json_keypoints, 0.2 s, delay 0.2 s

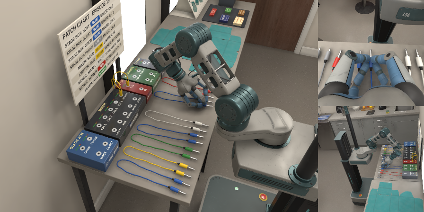R 352 -136 880, -70 -3 -71, 47 73 -50, 15, tips 0 -15 155, 11 0 153, 0 19 156, -19 0 156. Base. Camera 215 845 1758, 24 -69 -68, -94 -35 2
{"arm": {"points": [436.9, -131.8, 965.0, 344.2, -148.3, 888.6, 360.6, -122.8, 871.2], "thumb": [0.0, -15.1, 154.5], "index": [11.5, 0.0, 153.1], "middle": [0.0, 18.9, 156.2], "ring": [-19.3, 0.0, 156.3]}, "base": [0.0, 0.0, 0.000]}

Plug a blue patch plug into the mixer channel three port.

{"arm": {"points": [436.6, -128.5, 992.9, 350.6, -141.4, 909.5, 360.2, -126.8, 899.7], "thumb": [0.0, -14.9, 154.4], "index": [11.1, 0.0, 152.9], "middle": [0.0, 11.8, 152.9], "ring": [-12.0, 0.0, 152.9]}, "base": [0.2, 0.0, 0.000]}
